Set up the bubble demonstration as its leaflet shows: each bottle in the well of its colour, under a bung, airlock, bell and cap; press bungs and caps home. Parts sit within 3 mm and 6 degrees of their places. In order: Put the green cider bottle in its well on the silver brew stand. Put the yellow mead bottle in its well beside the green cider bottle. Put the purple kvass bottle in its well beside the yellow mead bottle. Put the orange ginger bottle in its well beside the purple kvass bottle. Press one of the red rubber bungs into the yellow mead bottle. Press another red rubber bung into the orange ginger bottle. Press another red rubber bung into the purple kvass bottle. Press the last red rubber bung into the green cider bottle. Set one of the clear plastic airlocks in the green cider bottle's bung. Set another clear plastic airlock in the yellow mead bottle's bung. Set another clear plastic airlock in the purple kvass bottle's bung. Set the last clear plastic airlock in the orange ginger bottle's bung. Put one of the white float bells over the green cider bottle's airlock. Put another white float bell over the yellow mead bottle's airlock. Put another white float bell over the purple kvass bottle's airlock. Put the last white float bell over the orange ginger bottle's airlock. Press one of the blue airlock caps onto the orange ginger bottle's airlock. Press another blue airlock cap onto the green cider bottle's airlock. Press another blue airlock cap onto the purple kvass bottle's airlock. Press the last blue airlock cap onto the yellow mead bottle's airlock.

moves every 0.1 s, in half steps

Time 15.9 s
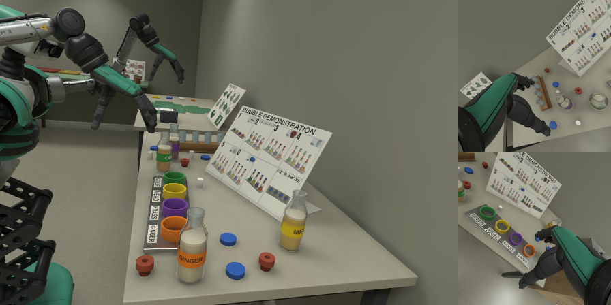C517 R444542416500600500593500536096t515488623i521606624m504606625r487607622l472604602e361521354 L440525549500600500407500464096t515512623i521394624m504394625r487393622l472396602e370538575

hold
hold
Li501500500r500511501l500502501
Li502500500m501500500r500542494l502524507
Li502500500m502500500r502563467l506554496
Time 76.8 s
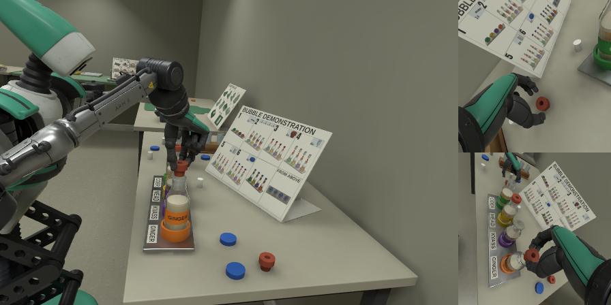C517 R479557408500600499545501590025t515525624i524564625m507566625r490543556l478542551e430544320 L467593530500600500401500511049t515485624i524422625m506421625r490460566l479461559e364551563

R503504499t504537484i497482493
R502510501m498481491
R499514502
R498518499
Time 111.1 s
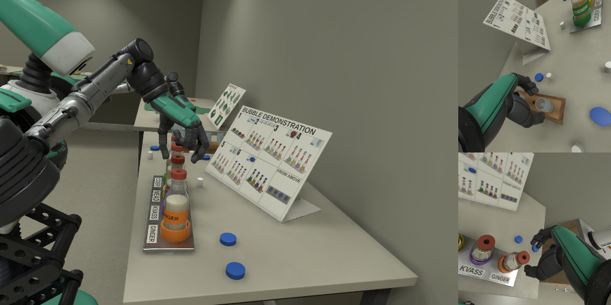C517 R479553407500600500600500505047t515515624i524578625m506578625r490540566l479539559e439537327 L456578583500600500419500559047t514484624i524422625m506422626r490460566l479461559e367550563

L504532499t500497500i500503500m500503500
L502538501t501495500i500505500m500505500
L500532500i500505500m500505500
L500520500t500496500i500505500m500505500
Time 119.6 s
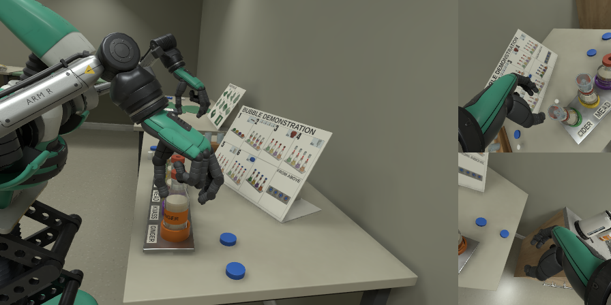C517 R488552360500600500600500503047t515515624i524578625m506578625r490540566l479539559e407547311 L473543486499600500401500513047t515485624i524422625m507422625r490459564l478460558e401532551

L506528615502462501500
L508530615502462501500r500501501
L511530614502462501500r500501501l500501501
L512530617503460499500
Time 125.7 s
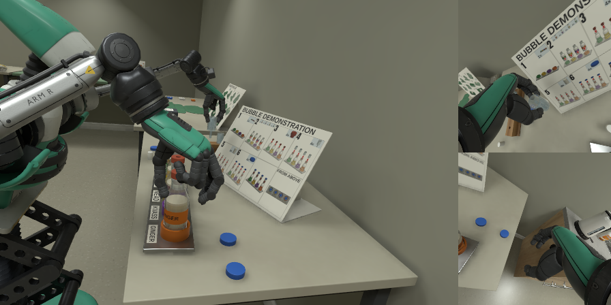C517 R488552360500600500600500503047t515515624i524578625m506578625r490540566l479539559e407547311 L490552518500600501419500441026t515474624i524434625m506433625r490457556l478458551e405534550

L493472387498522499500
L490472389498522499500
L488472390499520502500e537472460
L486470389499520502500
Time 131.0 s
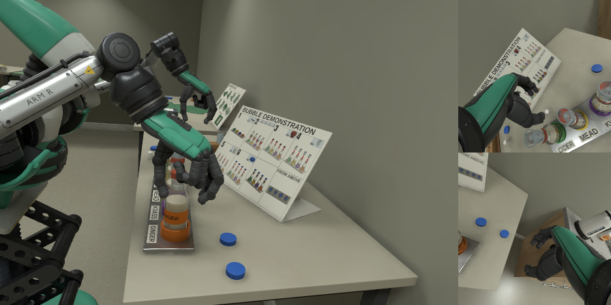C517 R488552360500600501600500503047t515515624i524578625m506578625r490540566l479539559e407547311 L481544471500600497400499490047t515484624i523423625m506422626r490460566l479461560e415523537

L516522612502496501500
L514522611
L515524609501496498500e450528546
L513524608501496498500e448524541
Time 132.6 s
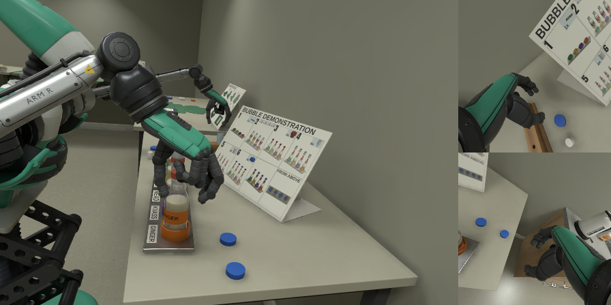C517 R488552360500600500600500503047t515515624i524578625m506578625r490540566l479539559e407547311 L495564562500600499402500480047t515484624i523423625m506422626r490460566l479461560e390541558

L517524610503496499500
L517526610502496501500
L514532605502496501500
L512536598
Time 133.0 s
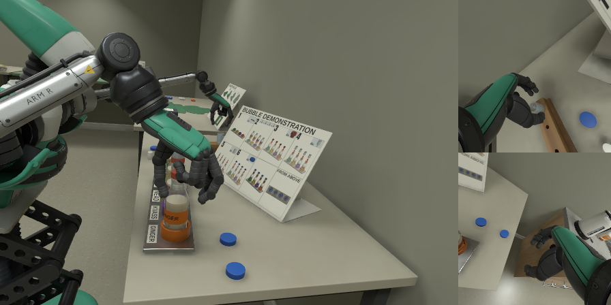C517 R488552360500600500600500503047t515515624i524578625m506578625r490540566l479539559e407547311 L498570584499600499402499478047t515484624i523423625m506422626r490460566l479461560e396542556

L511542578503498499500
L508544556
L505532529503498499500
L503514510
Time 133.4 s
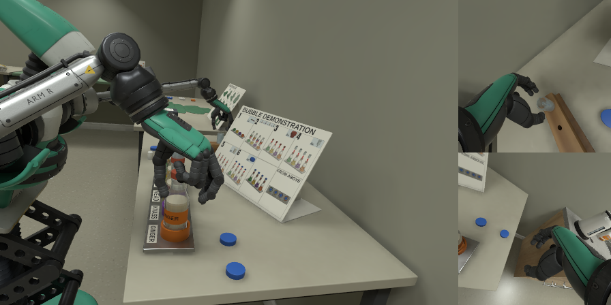C517 R488552360500600500600500503047t515515624i524578625m506578625r490540566l479539559e407547311 L500577594499600500403499477047t515484624i523423625m506422626r490460566l479461560e402545553

hold
hold
hold
hold
L501516498
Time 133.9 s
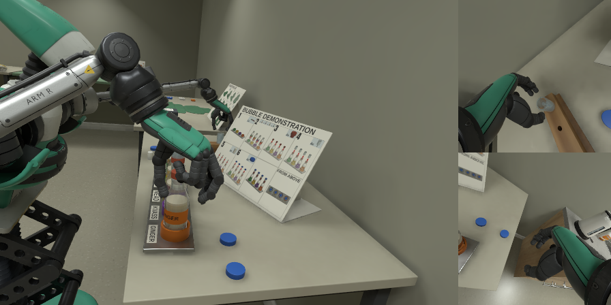C517 R488552360500600500600500503047t515515624i524578625m506578625r490540566l479539559e407547311 L500577594500600500403500477047t515484624i523423625m506422626r490460566l479461560e402545553

L503530497t500497500i500503500m500503500
L503538497t500495500i500505500m500506500
L503532497i500505500
L501520498t500496500i500505500m500506500
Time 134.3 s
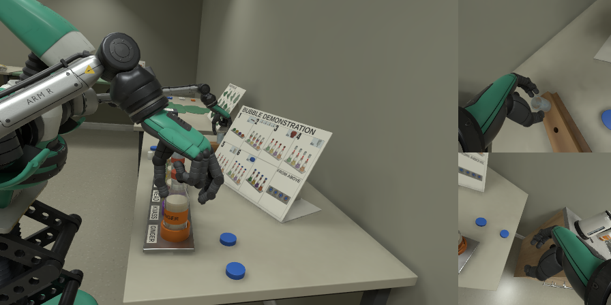C517 R488552360500600500600500503047t515515624i524578625m506578625r490540566l479539559e407547311 L500583594499600501403500477039t515481624i523426625m506427626r490460566l479461560e402548554

L498508499t500496500i500505500m500506500
Lt500496500i500505500m500506500
L500500500t500496500i500505500m500506500
Lt500501500i500505500m500501499
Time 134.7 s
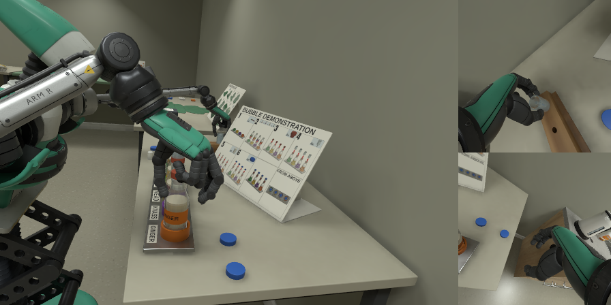C517 R488552360500600500600500503047t515515624i524578625m506578625r490540566l479539559e407547311 L500585593500600501403500477030t515477624i523432625m506433626r490460566l479461560e401548554

Lt500499500i500501500m500502499
Lt501489498i500503499m500505498r500500499l500500499
Lt502481495i499506498m500509497r500500497l500500497
Lt502476493i499509497m499511496l501500497
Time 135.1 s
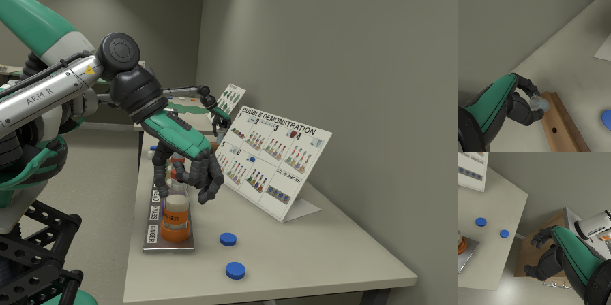C517 R488552360500600500600500503047t515515624i524578625m506578625r490540566l479539559e407547311 L500585593500600500403500477027t515476624i524434625m507434625r490460565l479461558e401548554

L498496499t502478494r500500497l501499497
L500486500t501482495r500500497l501499497e500488500
L500470500t501485497i499507498m500509497r500500497
L502452501r500500497l500500498
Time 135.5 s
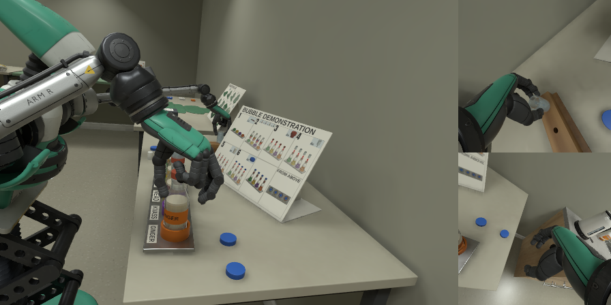C517 R488552360500600500600500503047t515515624i524578625m506578625r490540566l479539559e407547311 L500584594500600501403500477026t515476624i524435625m506434625r490460561l479460555e401546554

L501442503r500499497l500500498
L499458502t501484496l500499498
hold
Lr500499498l500499499
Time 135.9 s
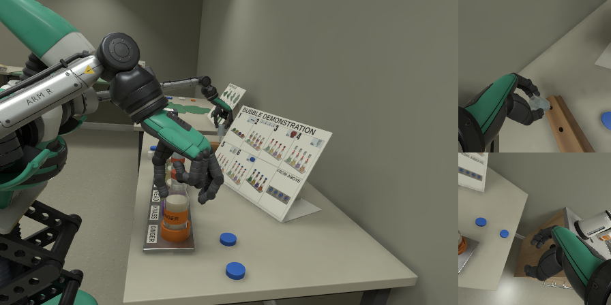C517 R488552360500600500600500503047t515515624i524578625m506578625r490540566l479539559e407547311 L500575594500600500403500477027t515476624i524435625m506434625r490459558l479460552e403543552

hold
L499496496
L496480469r499499499l500499499
L494462439500502500500
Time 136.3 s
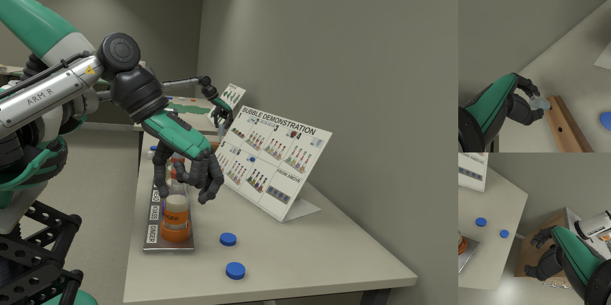C517 R488552360500600500600500503047t515515624i524578625m506578625r490540566l479539559e407547311 L500575593500600500403500477027t515476624i524435625m506434625r490458557l478459551e402543553

L491456412t501483496
L489460399500502500500t501481495i499508498m500510497e458490517
L488468394498504499500t501479494i498509497m500511496r500499500e466490513
L488472394t501478494m499512496e476490508
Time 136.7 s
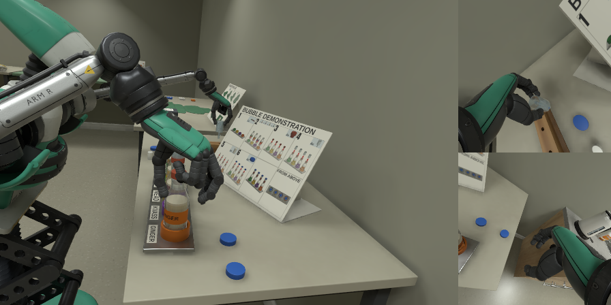C517 R488552360500600500600500503047t515515624i524578625m506578625r490540566l479539559e407547311 L498566572500600501402500479026t515476624i524435625m507434626r490457556l478458551e394541557

L487472392497504501500
L488470388t502478494
L491464387499504502500
L493466387
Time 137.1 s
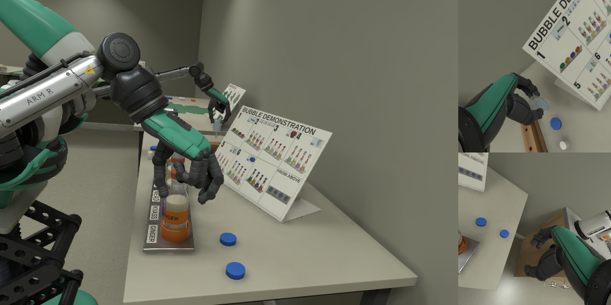C517 R488552360500600500600500503047t515515624i524578625m506578625r490540566l479539559e407547311 L496561553500600501402500480026t515476624i523435625m506434626r490457556l478458551e392540557

L491466387498504499500
L487466387498504499500e519480490
L486468389e522476486
L488472390499504502500e527474482
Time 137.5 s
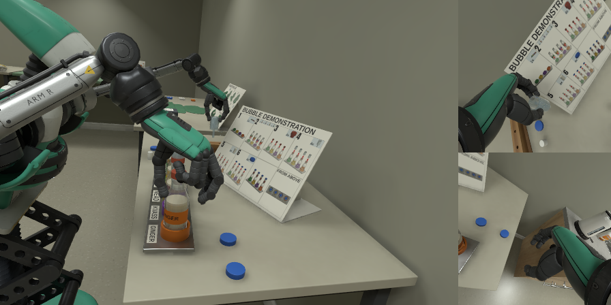C517 R488552360500600500600500503047t515515624i524578625m506578625r490540566l479539559e407548311 L493553527500600500402500483026t515476624i523435625m506434626r490457556l478458551e396536555

L488472390
L486472389
L487470387500504500500
L488466388
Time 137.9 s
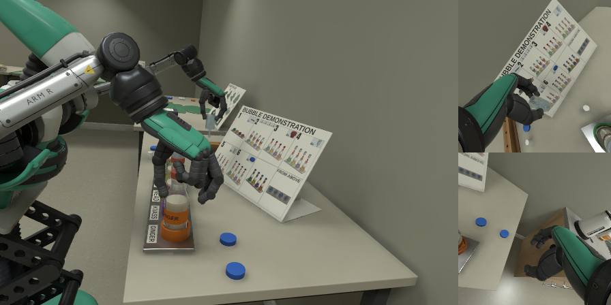C517 R488552360500600500600500503047t515515624i524578625m506578625r490540566l479539559e407547311 L490548504500600501401500485026t515476624i523435625m506434626r490457556l478458551e403531550

L490468390e542466460
L488470390499504502500e541464455
L488470388e541462449
L489470386500504500500t501481495i499508498m500510496
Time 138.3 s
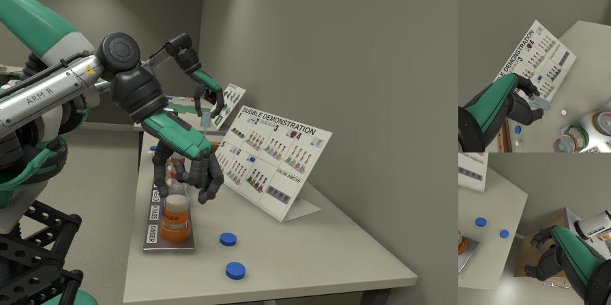C517 R488552360500600500600500503047t515515624i524578625m506578625r490540566l479539559e407547311 L487542484500600501401500487026t515476624i523435625m506434626r490457556l478458551e412524540

L488468388t501484496i500507499m501509497
L488468388498504499500i500506499
L488470390i499507498
L488472390500504500500e530464421
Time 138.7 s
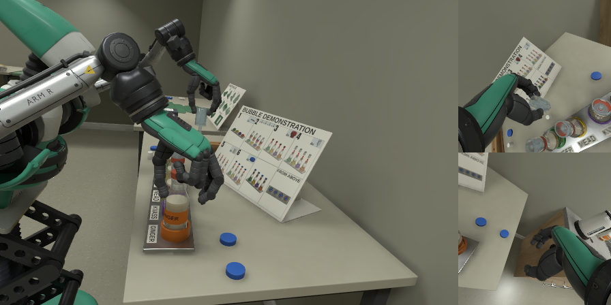C517 R488552360500600500600500503047t515515624i524578625m506578625r490540566l479539559e407547311 L485536461500600500401500489027t515476624i524435625m507434626r490457556l478458551e421517526

L488470390i499506498e523462417
L488468390500504500500t501484496e520466412
L487470392e517472409
L487472392498502499500e510472406
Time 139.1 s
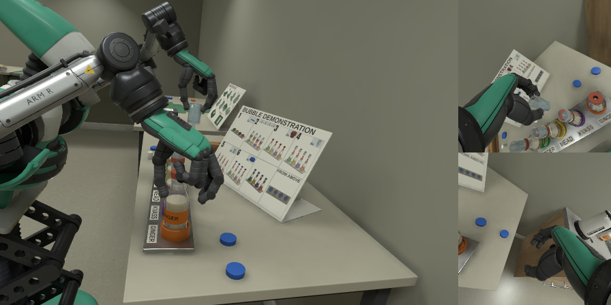C517 R488552360500600500600500503047t515515624i524578625m506578625r490540566l479539559e407547311 L482529436499600501400499491027t515476624i524435625m507434626r490457556l478458551e425510507

L486484389498504499500e505478406
L486498389e492472408
L488530401t502482495i499507498m499510496e482470424
L491558418499502497500t502480495i498508498m499511496e482476443
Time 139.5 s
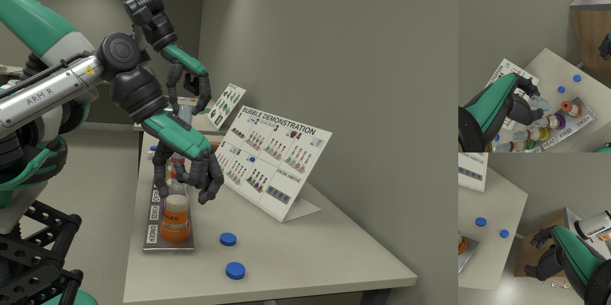C517 R488552360500600500600500503047t515515624i524578625m506578625r490540566l479539559e407547311 L479528416499600500400499493027t515476624i524435625m507434626r490457556l478458551e423504489

L496572450t502478494i498509498m499512495e495494473
L499568478e504506495
L501544496i499510497
hold
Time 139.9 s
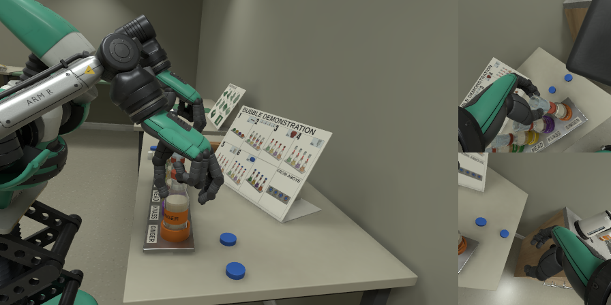C517 R488553360500600500600500503047t515515624i524578625m506578625r490540566l479539559e407547311 L478542407500600500400500494026t515476624i523435625m506434626r490457556l478458551e423504485

L499502502500500500500
Lt502485496i499506498m500509497
hold
hold
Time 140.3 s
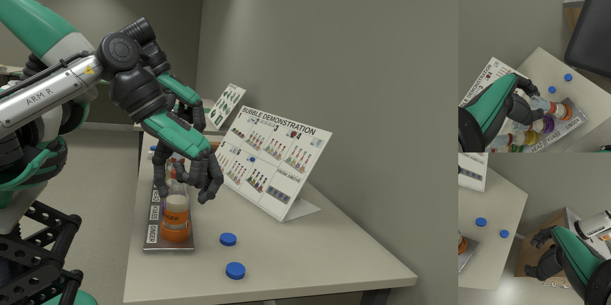C517 R488552360500600500600500503047t515515624i524578625m506578625r490540566l479539559e407547311 L478543407500600500400500494027t515476624i524435625m507434626r490457556l478458551e423505485

L504500501502500501500t501484496
L506500502504500499500
L504506501504500499500
L500512500
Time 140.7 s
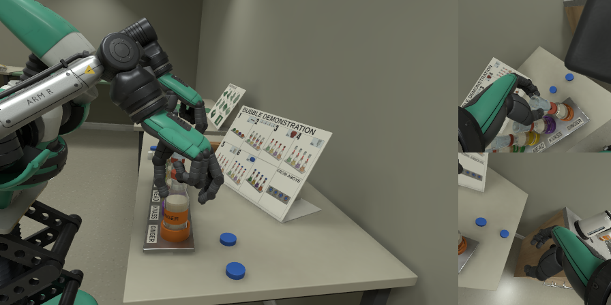C517 R488552360500600500600500503047t515515624i524578625m506578625r490540566l479539559e407547311 L479543407500600502400500494027t515476624i524435625m507434626r490457556l478458551e423505484

L498518499
L500520500
L502522501
L502522501
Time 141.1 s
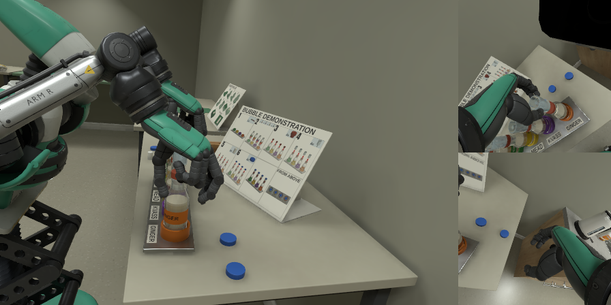C517 R488552360500600500600500503047t515515624i524578625m506578625r490540566l479539559e407547311 L479547407500600502400500494027t515476624i524435625m507434626r490457556l478458551e424506485

L502524501
L500522500
L500516500
L498508499
